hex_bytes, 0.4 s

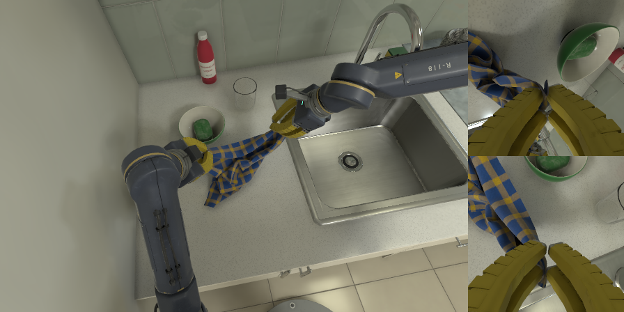R 97 569 430, -50 83 25, 26 -13 96, 2. L -106 581 350, 24 75 62, -55 -42 72, 0. Camera 719, -3 86 51, 100 4 0

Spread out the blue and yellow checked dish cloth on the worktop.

A6885354C81984A51AF43674AA05855EB75DB66FFF
